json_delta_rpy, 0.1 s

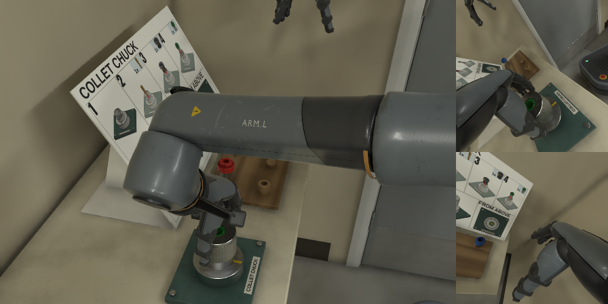R 606 -34 250, 0 0 -100, 100 0 0, 96, tips 17 -13 122, 29 106 124, 6 107 125, -18 107 121. L 493 459 88, -1 0 -100, -21 98 0, 72, tips 16 -3 124, 28 -92 125, 6 -91 124, -13 -41 66. Camera 212 841 588, 46 -67 -59, -83 -56 -1

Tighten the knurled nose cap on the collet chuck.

{"left": {"position": {"x": -0.2, "y": 0.6, "z": 0.2}, "rotation": {"roll": 0.1, "pitch": -0.1, "yaw": 6.4}}}
